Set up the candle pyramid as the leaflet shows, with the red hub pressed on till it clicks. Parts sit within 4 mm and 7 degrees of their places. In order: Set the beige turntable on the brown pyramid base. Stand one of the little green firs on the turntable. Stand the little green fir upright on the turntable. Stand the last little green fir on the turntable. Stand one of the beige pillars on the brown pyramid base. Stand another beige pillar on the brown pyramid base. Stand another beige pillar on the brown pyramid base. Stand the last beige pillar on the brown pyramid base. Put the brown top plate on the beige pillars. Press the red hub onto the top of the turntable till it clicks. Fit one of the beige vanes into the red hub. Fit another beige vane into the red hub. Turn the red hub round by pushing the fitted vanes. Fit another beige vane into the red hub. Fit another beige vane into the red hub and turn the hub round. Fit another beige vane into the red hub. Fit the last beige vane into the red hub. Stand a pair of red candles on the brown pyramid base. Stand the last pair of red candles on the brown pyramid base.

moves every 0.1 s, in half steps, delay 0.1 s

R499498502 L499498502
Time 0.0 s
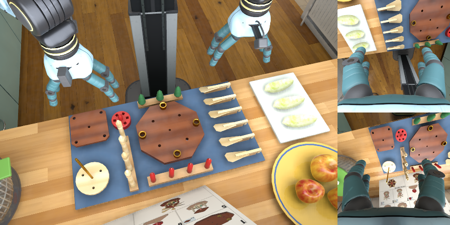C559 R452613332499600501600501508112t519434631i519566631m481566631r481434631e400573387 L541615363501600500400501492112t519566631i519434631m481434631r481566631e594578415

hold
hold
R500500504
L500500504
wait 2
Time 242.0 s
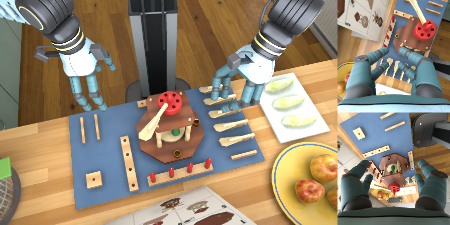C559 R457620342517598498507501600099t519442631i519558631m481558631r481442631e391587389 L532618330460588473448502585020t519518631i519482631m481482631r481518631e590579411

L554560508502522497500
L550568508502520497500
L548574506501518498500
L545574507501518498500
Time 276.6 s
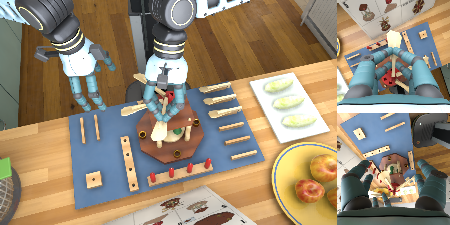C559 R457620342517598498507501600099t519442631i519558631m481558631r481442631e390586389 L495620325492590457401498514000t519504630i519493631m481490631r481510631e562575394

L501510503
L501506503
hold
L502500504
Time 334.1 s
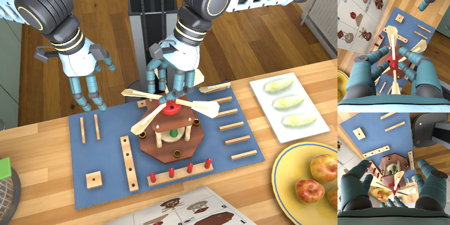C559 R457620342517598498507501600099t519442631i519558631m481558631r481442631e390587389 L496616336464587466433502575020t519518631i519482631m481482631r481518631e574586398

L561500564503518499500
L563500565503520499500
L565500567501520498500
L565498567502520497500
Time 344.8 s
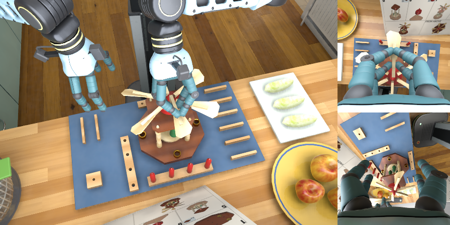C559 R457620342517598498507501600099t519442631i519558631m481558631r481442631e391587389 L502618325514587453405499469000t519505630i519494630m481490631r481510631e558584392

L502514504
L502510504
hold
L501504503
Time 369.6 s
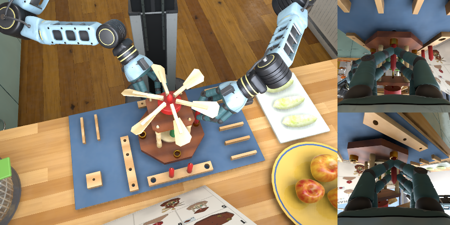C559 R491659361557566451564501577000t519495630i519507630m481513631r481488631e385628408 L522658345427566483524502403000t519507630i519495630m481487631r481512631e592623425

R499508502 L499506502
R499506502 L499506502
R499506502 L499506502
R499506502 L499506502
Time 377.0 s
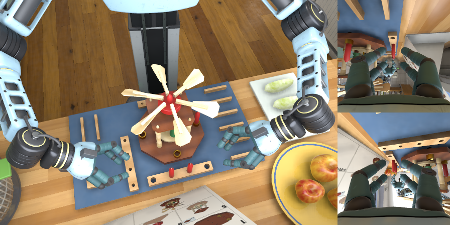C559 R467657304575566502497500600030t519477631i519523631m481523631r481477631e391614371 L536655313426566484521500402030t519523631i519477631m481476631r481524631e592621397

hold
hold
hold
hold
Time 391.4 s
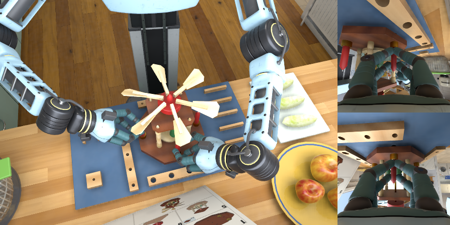C559 R475661333575565515481500598000t519496631i519507631m481512631r481487631e381616380 L507660317434566537452501412000t519505630i519494630m481488631r481513631e558614372

L501504506
R501504503 L501504506
R502498501 L501498503
R502498501 L501498503
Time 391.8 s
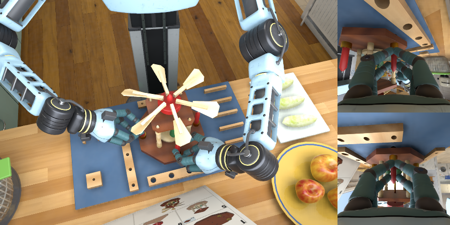C559 R474661333575565514481500598000t519496631i519507631m481512631r481487631e381617381 L507661317434566537452501412000t519505630i519494630m481488631r481513631e557614372

hold
hold
hold
hold
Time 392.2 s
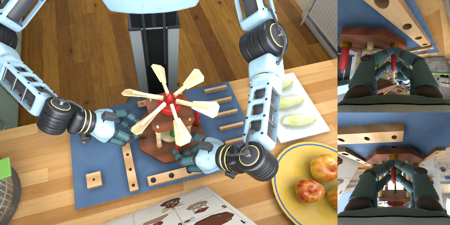C559 R474661333575565514481500598000t519496631i519507631m481512631r481487631e381617381 L507660317434566537452501412000t519505630i519494630m481488631r481513631e557614372

Rt500505497i500491496m500491496r500509496 Lt500495498i500508496m500510496r500490496
Rt500497499i500500498m500498498r500503498 Lt500503500i500500499m500503498r500497498
Rt500487501i500510500m500506500r500495500 Lt500512501i500489501m500494500r500505500
Rt500483501i500514500m500509500r500492500 Lt500516501i500485501m500491500r500509500
Ri500513501m500509500r500491500 Lm500491501r500509501
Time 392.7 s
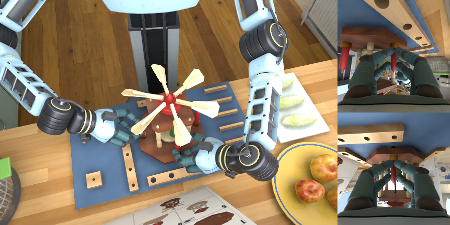C559 R474661333575565514481500598005t519489631i519511630m481515631r481485631e381617381 L507660317435566537452501412006t519512631i519490631m481485631r481515631e557614372

Lt500507500m500494500
Rm500502500r500497500 Lr500502500
Lm500499500
hold
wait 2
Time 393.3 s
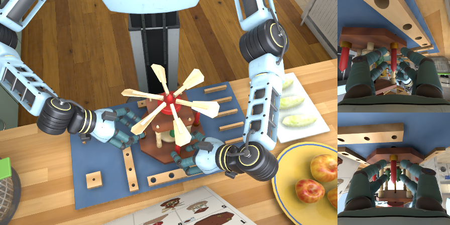C559 R474661333575565514481500598027t519478631i519521631m481521631r481478631e381617381 L507660317435566537452501412027t519522631i519479631m481478631r481521631e557614372

hold
L502498504
R499498502 L505498503
R494498501 L509498501500498500500
R490498501 L512498500500496500500
R486498500 L515498498499494502500
R481498500 L521498497499492502500
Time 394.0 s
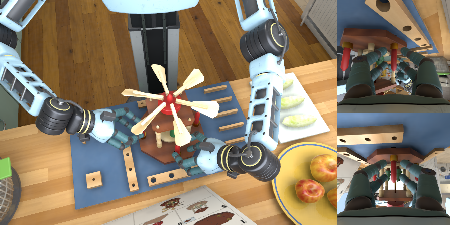C559 R474661333575565514481500598027t519478631i519521631m481521631r481478631e381616381 L508660316434566536452501412027t519522631i519479631m481478631r481521631e558614372

R478498498 L525498497499488502500
R475498498 L531496496500484500500
R473496497 L533496497500480500500
R471492498500502500500 L537494497500476500500
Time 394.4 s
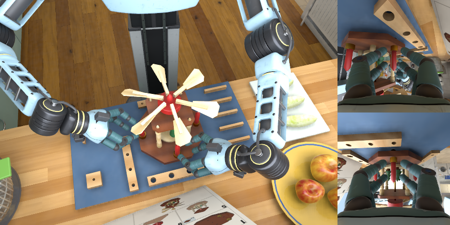C559 R470661332575565514481500598027t519478631i519521631m481521631r481478631e379616382 L512660315432566532458501409027t519522631i519479631m481478631r481521631e562615374

R468490501500504500500 L540494499499472502500
R466486505499504502500 L543492499499468502500
R464484508499504502500 L545492500500468500500
R462480507499506502500 L544492502500468500500
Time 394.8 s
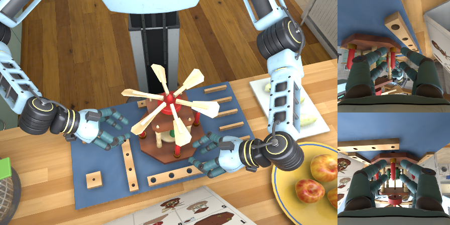C559 R464660332575565513483500598027t519478631i519521631m481521631r481478631e376614385 L519659314427566520474500403027t519522631i519479631m481478631r481521631e572618379

R461480506500506500500 L545490504500470500500
R460480508502506501500 L545488507500472500500
R460480508502506501500t500498500i500502500m500502500r500499500 L548484514500474500500
R463476510501506503500 L550482522499478502500
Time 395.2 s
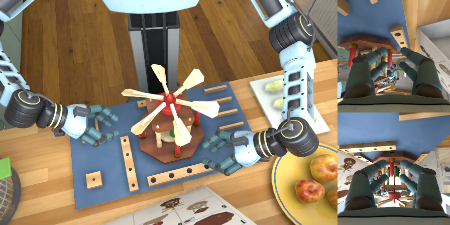C559 R457656333575566510486500599027t519478631i519521631m481521631r481478631e372611389 L526658313425566506492500400027t519522631i519479631m481478631r481521631e582620386

R466474509499506502500t500494500i500506500m500506500r500494500 L552478530499480502500
R469470511501506503500 L551474535502484501500
R471468512500506504500t500490500i500510500m500510500r500490500 L552472537502484501500r500501500
R473464514500506504500i500509500m500509500r500491500 L552470537502486501500
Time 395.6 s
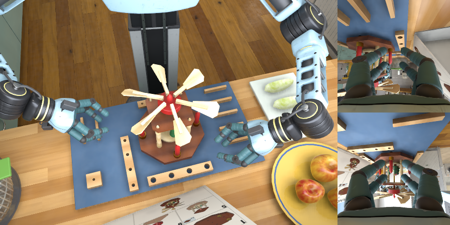C559 R451652334574567507490500600036t519473631i519526631m481526631r481474631e368607393 L535654317425566495506500400027t519522631i519479631m481478631r481521631e592620396

R473462514500508504500t500491500i500510500m500510500r500491500 L549470538500486500500t500504500i500496500m500497500r500504500
R474460512501508506500t500491500i500510500m500511500r500490500 L545468540500488500500
R474460512501508506500t500491500i500509500m500509500r500491500 L543466541500490500500t500510500i500490500m500490500r500510500
R473460514500508507500t500489500i500512500m500512500r500488500 L544462539501492498500
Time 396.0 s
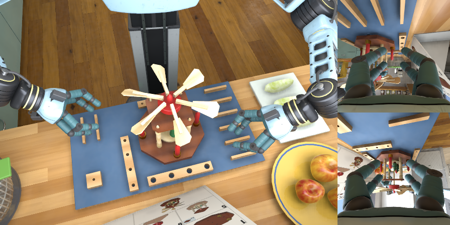C559 R446646336572569503495500600056t519463631i519536631m481536631r481464631e364602398 L544649323426566489515500401032t519524631i519476631m481476631r481524631e600616406

R473460514499508506500i500509500 L544460539502494497500t500508500i500491500m500491500r500509500
R474460515500508504500t500488500i500513500m500513500r500487500 L543460541502494497500t500512500i500488500m500488500r500512500
R474460515500508504500t500492500i500509500m500509500r500491500 L539458543502496497500t500509500i500491500m500491500r500509500
R474460515501508506500t500487500i500513500m500513500r500486500 L539456543502496497500t500516500i500483500m500483500r500517500
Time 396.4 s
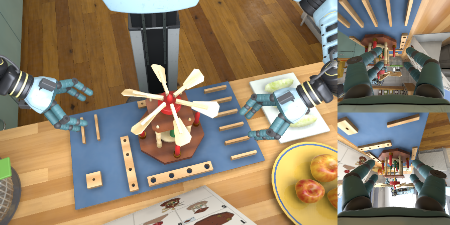C559 R441639338570572499501500600079t519452632i519547631m481547631r481453631e362597403 L552643330428567485520500402051t519534631i519467632m481467631r481534631e606610414

R477464514501506506500t500492500m500509500r500491500 L539456543502496497500t500507500i500492500m500492500r500508500
R478470512501506506500t500490500i500511500m500511500r500489500 L538458541502496497500t500516500i500483500m500483500r500517500
R483476508t500493500i500509500m500509500r500492500 L536460537t500507500i500491500m500492500r500508500
R487484506499504502500m500506500r500494500 L531466534500498496500t500516499i500483499m500483499r500517499
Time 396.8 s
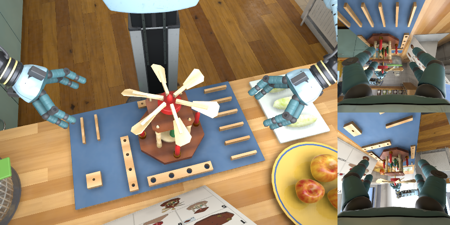C559 R437633340567574496505500600104t519439632i519560631m481560631r481440631e360593407 L559635337430569483523500403079t519548632i519453632m481453632r481547631e610602422

R492490505 L525472528t500508499i500491499m500491499r500509499
L516480520t500511499i500488499m500488499r500512499
L509488513t500506500r500507500
L503494507i500495500m500495500
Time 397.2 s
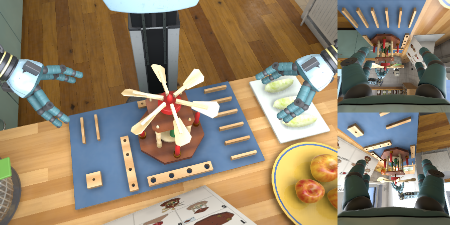C559 R435630340567574495507501600112t519434632i519566631m481566631r481434631e359592409 L564630342432571483524500403107t519562631i519439631m481439631r481561631e612596428

hold
hold
hold
hold
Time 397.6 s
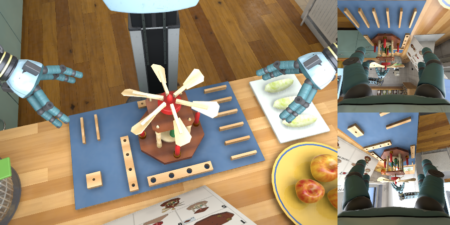C559 R435631340567574495507500600112t519434632i519566631m481566631r481434631e359592409 L564629342431571483524500403112t519566631i519434631m481434631r481566631e612595428

hold
hold
L499500502
hold
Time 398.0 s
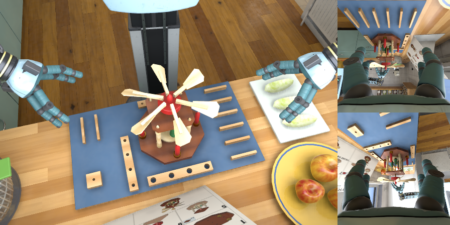C559 R435630340567574495507501600112t519434632i519566631m481566631r481434631e359592409 L564629343431571483524500403112t519566631i519434631m481434631r481566631e612595428

hold
hold
hold
hold
